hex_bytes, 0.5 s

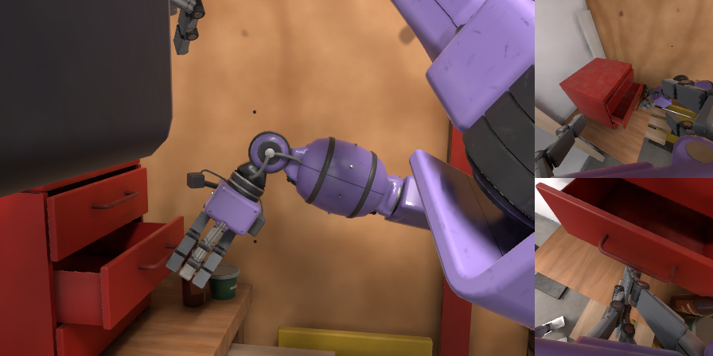R -136 291 843, -56 82 -5, -8 1 100, 0. L -171 -73 578, -28 50 82, 92 -12 38, 128. Camera 1328, 0 15 99, 100 0 0

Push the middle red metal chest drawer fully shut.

A958C59C8800800800FF5800800800800800800000
